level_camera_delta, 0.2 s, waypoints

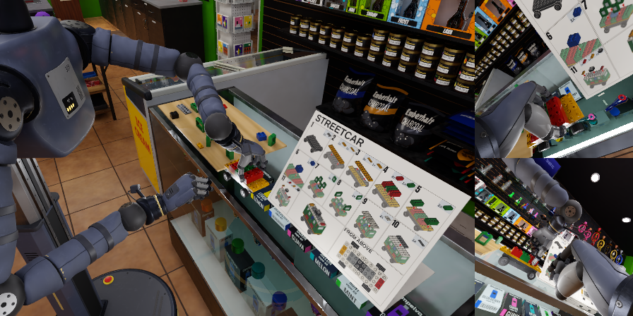R -77 601 696, 77 50 39, 45 -87 22, 0, tips 21 44 80, 18 47 124, 6 43 74, -10 40 66, -22 39 60. L 46 616 787, 1 100 -1, -83 0 -56, 39, tips 15 -10 125, 15 -83 126, 7 -45 63, -10 -43 56, -22 -42 51. Base. Camera 674, 0 58 82, 100 0 0

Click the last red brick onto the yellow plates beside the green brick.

R500500500t500501500i499501501m500500500r500500500l500500500 L500503500500500500484t502461490i503538490m500500501r500500500l501500501 B500500500
